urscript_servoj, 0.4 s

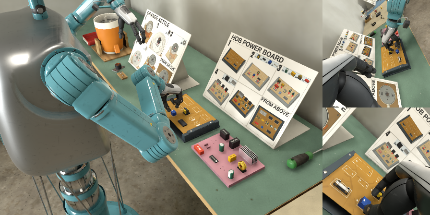R joints 39 15 -67 109 0 -93 69, 433 -17 72, 5 2 -100, 100 -2 5, 11, tips 15 29 125, 15 65 126, 6 43 74. L joints 35 52 -6 116 88 -96 -28, 413 284 263, 0 0 -100, -42 91 0, 96, tips 15 12 123, 21 -106 124, 4 -106 125. Torso joints 347. Base. Camera -37 -891 808, 35 72 -60, 87 -48 -8
servoj([0.6744, 0.2596, -1.1644, 1.9091, -0.0073, -1.6177, 1.2030]) # right
rq_move(227) # right
set_thumb([0.015, 0.029, 0.125]) # right
set_index([0.015, 0.065, 0.126]) # right
set_middle([0.006, 0.043, 0.074]) # right
servoj([0.6107, 0.9052, -0.1008, 2.0165, 1.5322, -1.6684, -0.4810]) # left
rq_move(0) # left
set_thumb([0.015, 0.012, 0.123]) # left
set_index([0.021, -0.106, 0.124]) # left
set_middle([0.004, -0.106, 0.125]) # left
set_torso([0.347])
set_base([0.000, 0.000, 0.0000])

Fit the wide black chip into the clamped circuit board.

servoj([0.6802, 0.2574, -1.1580, 1.9209, -0.0005, -1.6350, 1.1960]) # right
rq_move(222) # right
set_thumb([0.016, 0.027, 0.125]) # right
set_index([0.015, 0.067, 0.126]) # right
